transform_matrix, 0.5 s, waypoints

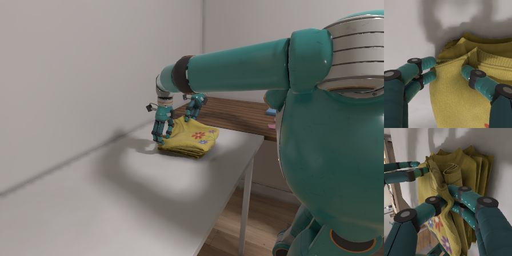R 560 -170 874, 5 76 -64, 8 -64 -76, 0, tips 0 -8 146, 12 5 148, -12 6 147. L 579 -6 842, 10 0 -99, 0 -100 0, 35, tips 0 27 146, 12 -24 147, -12 -24 147. Base. Camera 67 694 1229, 44 -82 -37, -88 -48 -1
right matrix: 0.995 0.079 0.053 0.560 0.010 -0.645 0.764 -0.170 0.095 -0.760 -0.643 0.874; gripper: 0.000; thumb: 0.000 -0.008 0.146; index: 0.012 0.005 0.148; middle: -0.012 0.006 0.147
left matrix: 0.995 0.005 0.103 0.579 0.005 -1.000 -0.004 -0.006 0.103 0.004 -0.995 0.842; gripper: 0.035; thumb: 0.000 0.027 0.146; index: 0.012 -0.024 0.147; middle: -0.012 -0.024 0.147
base: 0.000 0.000 0.000

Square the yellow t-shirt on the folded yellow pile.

right matrix: 0.998 0.055 0.034 0.564 0.009 -0.643 0.766 -0.181 0.064 -0.764 -0.642 0.856; thumb: 0.000 0.018 0.132; index: 0.012 -0.016 0.137; middle: -0.012 -0.013 0.137
left matrix: 0.994 0.006 0.111 0.579 0.007 -1.000 -0.011 -0.010 0.111 0.012 -0.994 0.842; gripper: 0.045; thumb: 0.000 0.034 0.146; index: 0.012 -0.028 0.147; middle: -0.012 -0.029 0.147
